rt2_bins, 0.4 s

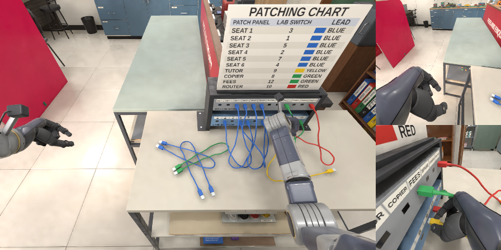R 676 -418 895, 64 0 -77, -1 -100 0, 1, tips 15 34 124, 17 56 126, 6 44 67, -10 40 60, -21 40 54. L 457 365 1062, 28 -46 -85, -85 -53 1, 15, tips 15 -26 124, 15 -69 125, 7 -43 74, -10 -40 66, -22 -39 60. Base. Head 0 47. Camera 113 0 1493, 68 0 -73, 0 -100 0

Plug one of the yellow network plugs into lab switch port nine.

0 134 132 128 128 128 118 255 128 128 128 128 128 128 128 128 127 128 129 127 128 128 127 128 128 128 128 128 128 216 128 128 128 128 128 128 128 128 128 128 128 128 128 128 128 128 128 128 128 128
